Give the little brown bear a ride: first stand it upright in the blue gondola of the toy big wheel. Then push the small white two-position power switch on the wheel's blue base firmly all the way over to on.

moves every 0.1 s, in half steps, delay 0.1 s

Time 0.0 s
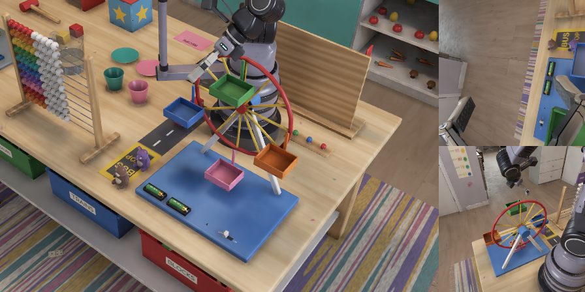C543 R494653472432571480515539591092

hold
R495502498502500499500
R487504496505498497500
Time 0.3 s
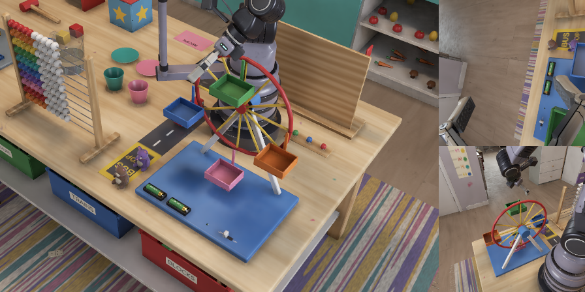C543 R494653472432571481515539591092

R474508493511494494500
R461512491514490493500
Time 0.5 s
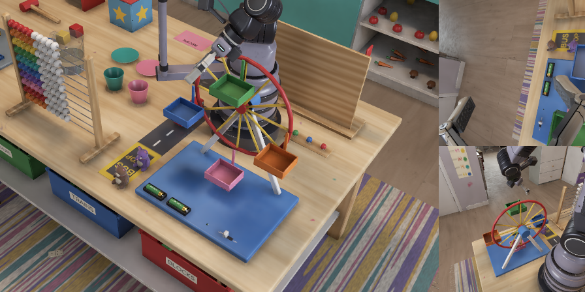C543 R491654471434573482514535592092

R449518488518488491500
R442524488521486489500
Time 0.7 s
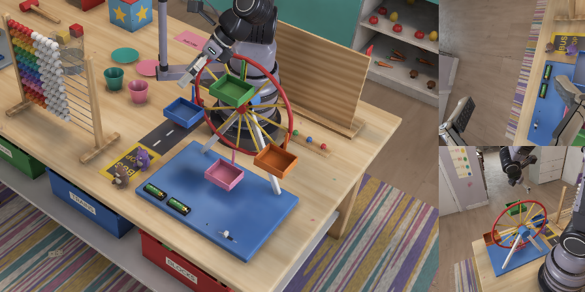C543 R486656470437576484511529595092

R440530489522482486500
R440534493521480484463
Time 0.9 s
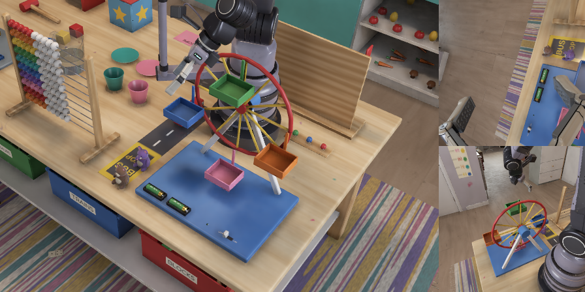C543 R480659469442581487507521598092

R442540497520480483500
R445544502520480483500
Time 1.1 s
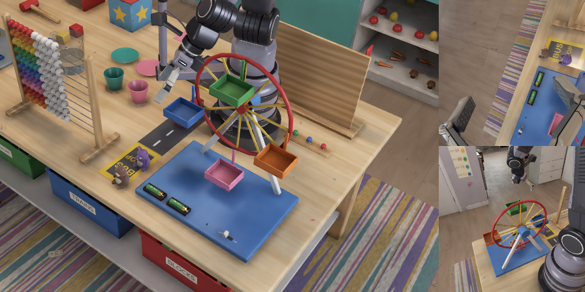C543 R474663468448585489501513599087

R450550508518480484500
R454558515518480482500
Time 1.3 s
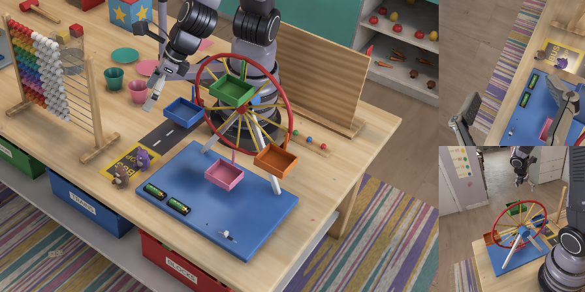C543 R468668469455589492494506600070

R459566521517480480500
R463576528516480478500
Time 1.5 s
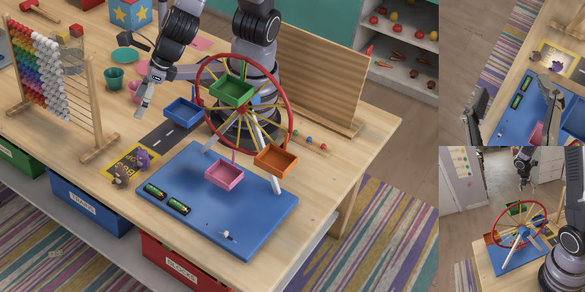C543 R464675471462592494487501599055

R467582531515482476500
R468588530514482475500
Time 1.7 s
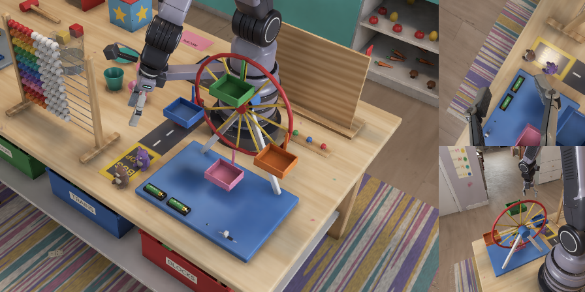C543 R461683474470595497481497598055

R470592529514482475500
R472594528513482473500
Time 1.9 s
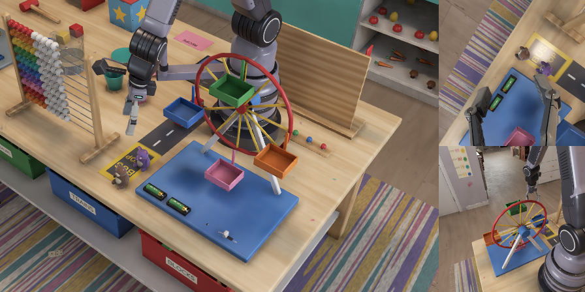C543 R457693477479598500474494596055

R473596526510482472500
R474600523510482472500
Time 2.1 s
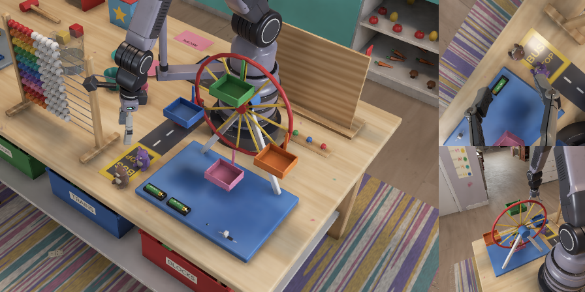C543 R454703479490599503468494594055

R476594519508484473500
R482584516506486477500
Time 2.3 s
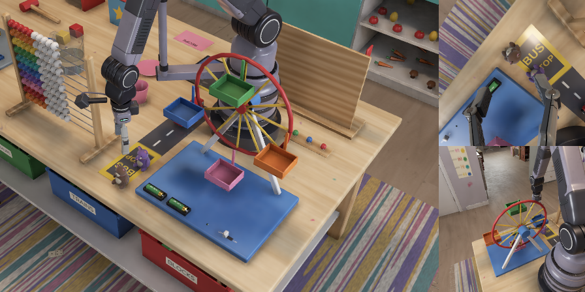C543 R452713481499600506462494592055

R486564512504490482500
R490544507502494487500
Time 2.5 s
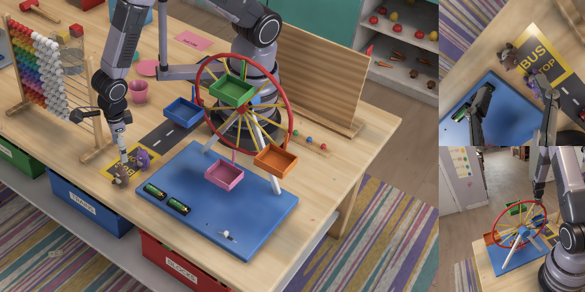C543 R450720483506600508458496590055

R494524505501496493500
R497510504501498497500
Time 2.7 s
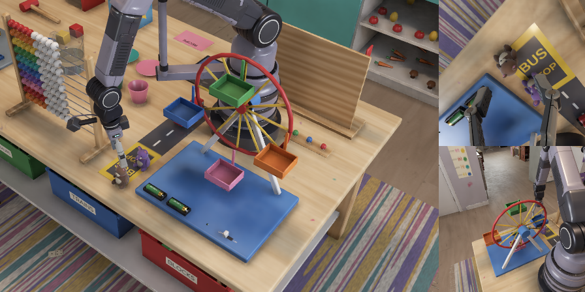C543 R450723483509599508456497590055

R500502500
hold
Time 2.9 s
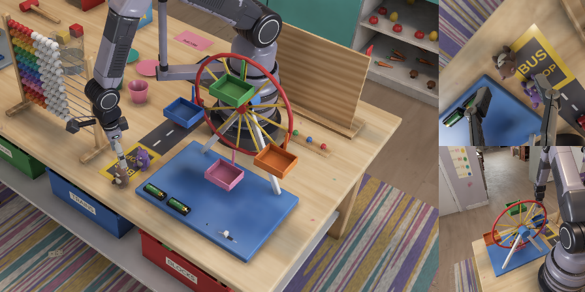C543 R449723483509599509456496590055

hold
R502504499
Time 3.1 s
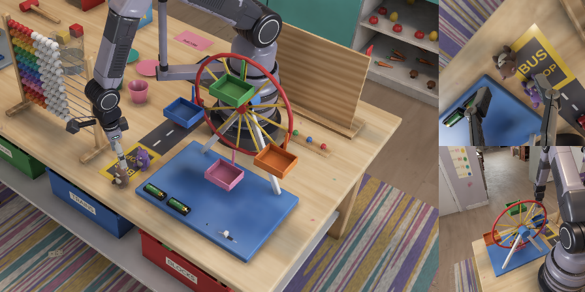C543 R450723483509599509456496590055

R506512499
R508524498
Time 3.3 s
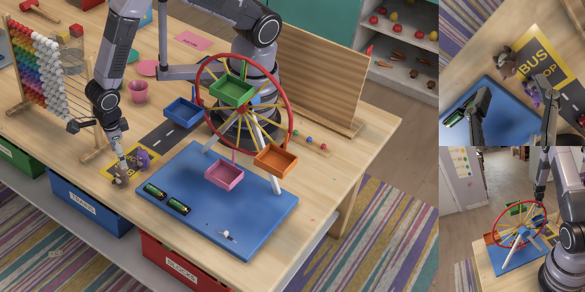C543 R450724483509599509456496590055

R508536498
R506542499
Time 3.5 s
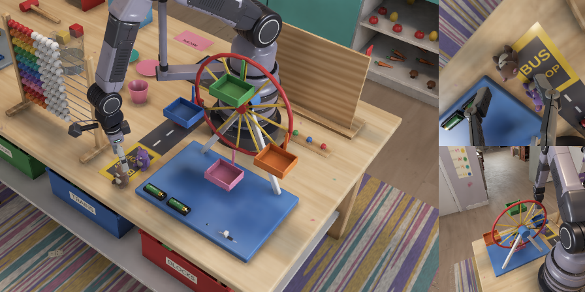C543 R451728483509599509456496590055

R502542499
R500536500
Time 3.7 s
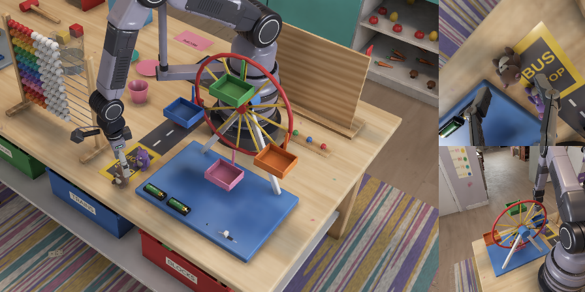C543 R451732483509599509456496590055

R500530500500500500460
R500520500500500500460
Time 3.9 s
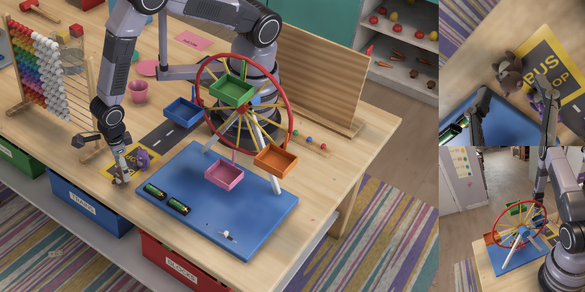C543 R451736483510599509456496590054

R500510500500500500460
hold
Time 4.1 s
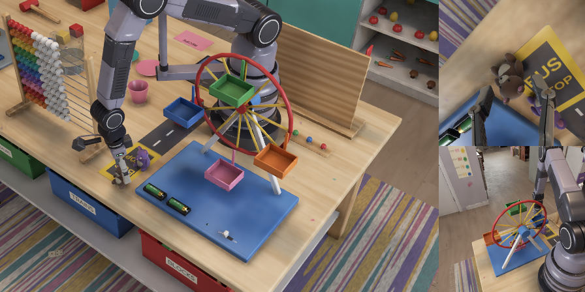C543 R451737483510599509456496590041

hold
hold
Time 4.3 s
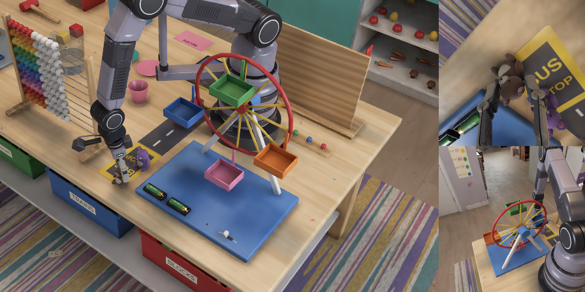C543 R451737483509599509456496590029

hold
R500502500
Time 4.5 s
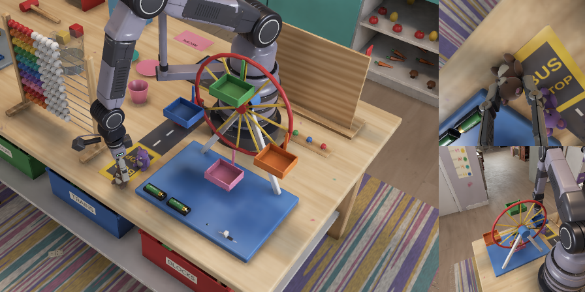C543 R451736483509599509456496590027

R500490500
R500474500
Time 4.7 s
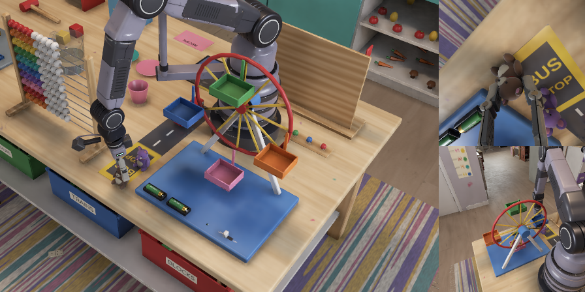C543 R451736483510599509456496590027

R503450501
R508430503500502500500
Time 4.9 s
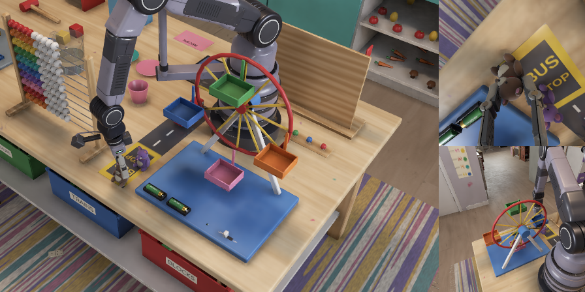C543 R451731483509599509456496590027

R521410505501506502500
R531402507500510500500
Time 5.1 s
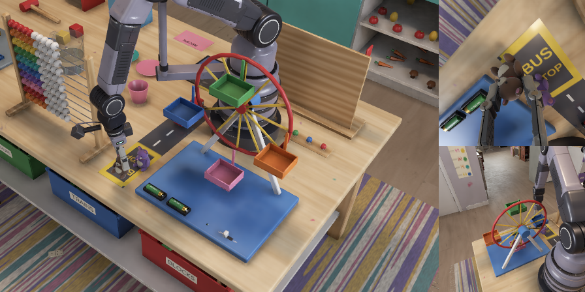C543 R453722483509599509458496591027

R540398508500512500500
R545400508500514500500
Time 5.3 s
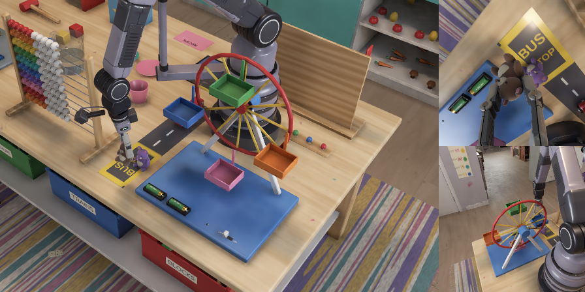C543 R457712484509599508462496592027

R548400509500514500500
R550402505500512500500
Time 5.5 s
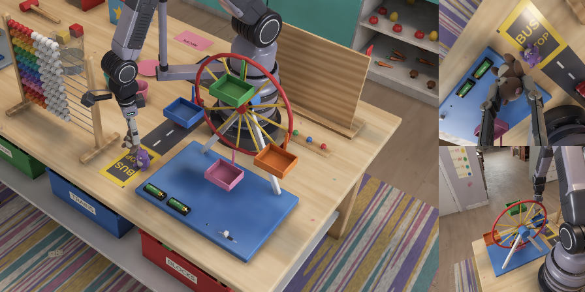C543 R462701485509599507466496594027

R554402499502512499500
R557408497501512497500
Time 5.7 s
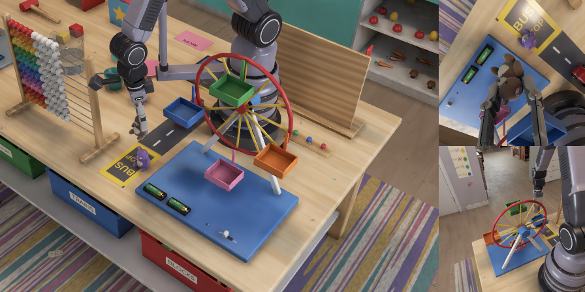C543 R468691485509599507470496595027

R567426512501510497500
R578448532500508500500
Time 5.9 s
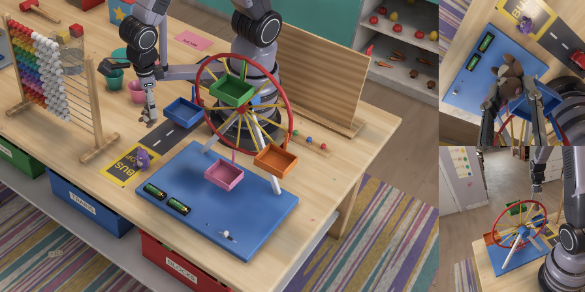C543 R475683486510599507474496596027

R573476545500506500500
R562496549
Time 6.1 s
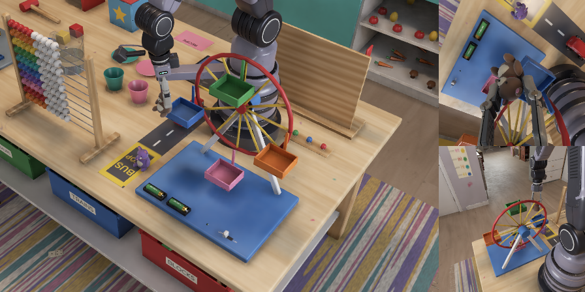C543 R483680491510599507476496597027

R544504540
R531504529
